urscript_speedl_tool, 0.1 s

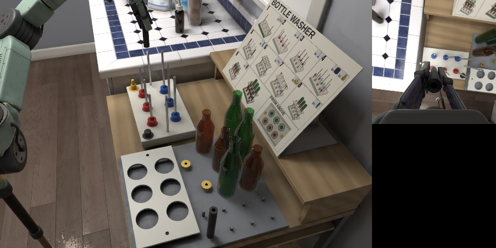R -125 456 920, 26 96 10, 40 -1 -92, 18. Base. Camera 1582, 0 70 71, 100 -1 0

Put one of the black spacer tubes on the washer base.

speedl(in_tool([0.019, -0.176, 0.069, 0.04, 0.01, -0.15]), a=5)
rq_move(236)
set_base([0.000, 0.000, 0.00])
